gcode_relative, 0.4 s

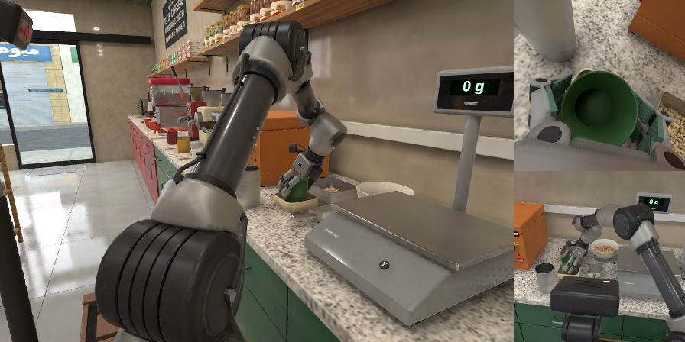R 748 450 941, -14 55 -82, 97 25 0, 94. Camera 215 -398 1255, 41 88 -25, 90 -43 -1

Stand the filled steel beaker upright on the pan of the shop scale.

G91 G1 X0.5 Y-2.6 Z3.1 A0.0 B0.0 C0.0 S112.0
